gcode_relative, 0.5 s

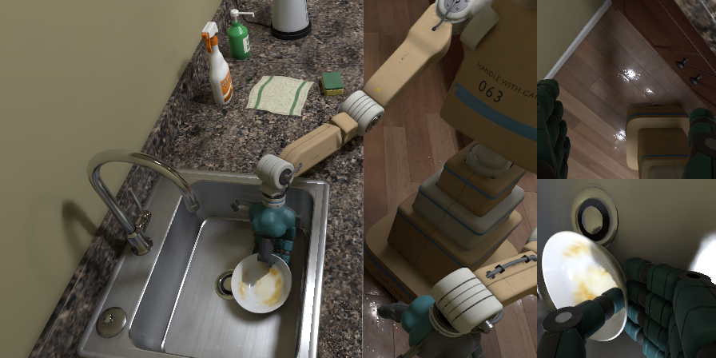R 762 -158 750, 34 26 -90, -71 -56 -43, 0, tips 0 -13 179, 43 8 183, 14 8 183, -14 8 183, -43 8 183. L 653 243 839, 0 0 -100, 0 -100 0, 156, tips 0 97 180, 43 -93 183, 14 -93 183, -14 -93 183, -43 -93 183. Camera 974 258 1650, -32 -56 -77, -81 58 -8

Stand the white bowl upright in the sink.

T1 G91 G1 X-1.4 Y-0.8 Z-10.1
